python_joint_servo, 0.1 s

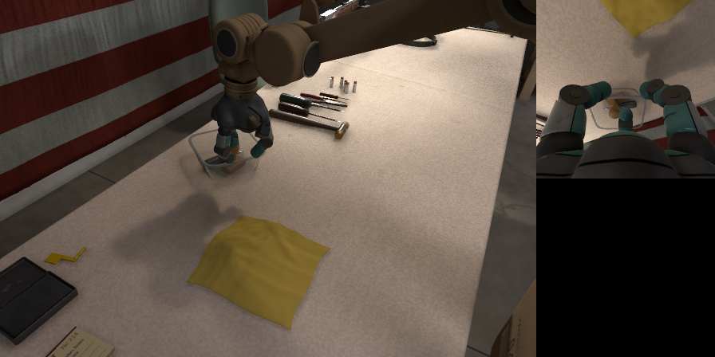R joints 9 55 116 0 88 -35, 728 -107 872, 3 0 -100, 90 44 3, 43, tips 0 -32 120, 28 16 119, -28 16 119. Torso joints 29. Camera 347 454 1297, 39 -70 -60, -86 -51 3
arm.servo_j([0.153, 0.951, 2.022, 0.000, 1.537, -0.610])
arm.gripper.move(0.043)
arm.move_thumb(0.000, -0.032, 0.120)
arm.move_index(0.028, 0.016, 0.119)
arm.move_middle(-0.028, 0.016, 0.119)
torso.move(0.029)

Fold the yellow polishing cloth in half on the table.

arm.servo_j([0.103, 0.879, 2.125, -0.002, 1.554, -0.517])
